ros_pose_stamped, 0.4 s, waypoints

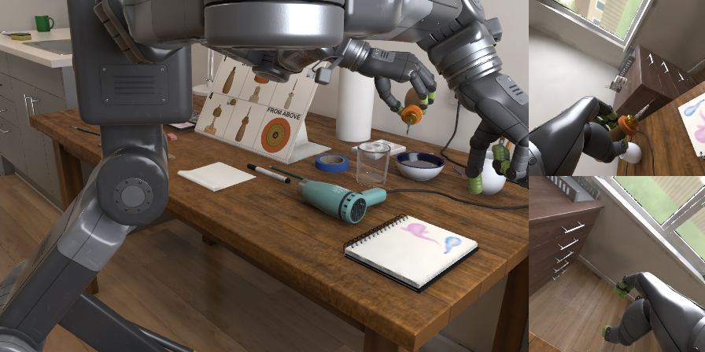R 421 -423 244, 0 0 -100, 57 -82 -1, 59, tips 15 10 124, 24 84 125, 6 84 125, -10 40 66, -21 39 59. L 496 -27 243, 55 11 -83, -68 63 -37, 23, tips 16 -26 125, 21 -62 125, 4 -65 125, -13 -65 121, -27 -60 109. Base. Camera 43 -890 476, 17 91 -37, 98 -18 0
right_pose: {position: {x: 0.4210, y: -0.4227, z: 0.2443}, orientation: {x: -0.955, y: -0.298, z: 0.001, w: 0.003}}
right_gripper: {position: 0.0593}
right_thumb: {thumb_x: 0.0146, thumb_y: 0.0096, thumb_z: 0.1242}
right_index: {index_x: 0.0237, index_y: 0.0840, index_z: 0.1254}
right_middle: {middle_x: 0.0062, middle_y: 0.0839, middle_z: 0.1251}
right_ring: {ring_x: -0.0099, ring_y: 0.0400, ring_z: 0.0659}
right_little: {little_x: -0.0215, little_y: 0.0392, little_z: 0.0593}
left_pose: {position: {x: 0.4962, y: -0.0273, z: 0.2434}, orientation: {x: -0.423, y: 0.857, z: -0.076, w: 0.282}}
left_gripper: {position: 0.0227}
left_thumb: {thumb_x: 0.0158, thumb_y: -0.0260, thumb_z: 0.1246}
left_index: {index_x: 0.0211, index_y: -0.0624, index_z: 0.1254}
left_middle: {middle_x: 0.0043, middle_y: -0.0649, middle_z: 0.1251}
left_ring: {ring_x: -0.0125, ring_y: -0.0651, ring_z: 0.1212}
left_little: {little_x: -0.0272, little_y: -0.0597, little_z: 0.1094}
base: {forward: 0.0000, left: 0.0000, turn_left: 0.000}

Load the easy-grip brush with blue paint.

right_pose: {position: {x: 0.4202, y: -0.4218, z: 0.2452}, orientation: {x: -0.955, y: -0.298, z: 0.001, w: 0.002}}
right_gripper: {position: 0.0597}
right_thumb: {thumb_x: 0.0146, thumb_y: 0.0094, thumb_z: 0.1242}
right_index: {index_x: 0.0236, index_y: 0.0842, index_z: 0.1254}
right_middle: {middle_x: 0.0061, middle_y: 0.0835, middle_z: 0.1252}
right_little: {little_x: -0.0215, little_y: 0.0396, little_z: 0.0590}
left_pose: {position: {x: 0.5257, y: 0.0168, z: 0.2279}, orientation: {x: -0.456, y: 0.840, z: 0.003, w: 0.294}}
left_gripper: {position: 0.0078}
left_thumb: {thumb_x: 0.0138, thumb_y: -0.0390, thumb_z: 0.1216}
left_index: {index_x: 0.0208, index_y: -0.0556, index_z: 0.1234}
left_middle: {middle_x: 0.0038, middle_y: -0.0607, middle_z: 0.1234}
left_ring: {ring_x: -0.0123, ring_y: -0.0627, ring_z: 0.1206}
left_little: {little_x: -0.0272, little_y: -0.0604, little_z: 0.1093}
base: {forward: 0.0001, left: -0.0002, turn_left: 0.000}
